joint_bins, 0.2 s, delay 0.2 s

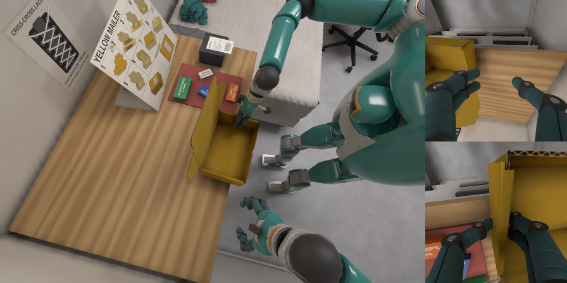R joints 82 43 -76 99 68 -70 -1, 496 -48 40, 21 15 -97, 20 96 19, 4, tips 0 -11 144, 12 10 145, -12 9 145. L joints 58 79 -33 105 89 -81 -67, 503 319 191, 27 -21 -94, 27 95 -13, 50, tips 0 34 145, 12 -33 147, -12 -33 147. Torso joints 470. Base. Camera 615 307 741, -3 -35 -94, -100 -5 5

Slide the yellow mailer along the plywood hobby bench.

128 128 128 128 128 128 129 0 128 128 128 128 128 128 128 128 128 127 129 128 128 128 128 128 102 128 128 128 128 128 128 128 128 128 128 153 124 128
